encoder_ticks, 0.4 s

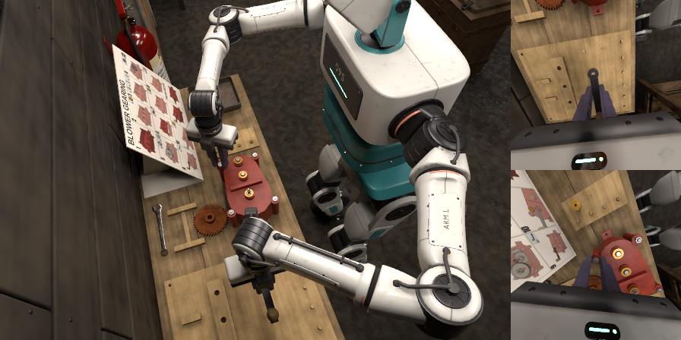R joints 81 21 -85 92 -98 92 14, 462 -59 918, 0 0 -100, -83 56 0, 21. L joints 107 63 -109 106 94 -87 -47, 440 337 968, 0 5 -100, -100 -1 0, 17. Torso joints 388. Base. Camera 459 559 1824, -8 -52 -85, -96 27 -7
2972,2292,1080,3099,931,3092,2210,21,3266,2760,810,3254,3121,1062,1508,17,388,0,0,2048

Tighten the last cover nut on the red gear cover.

2989,2291,1058,3096,948,3077,1590,21,3267,2760,811,3254,3121,1061,1509,0,388,0,0,2048
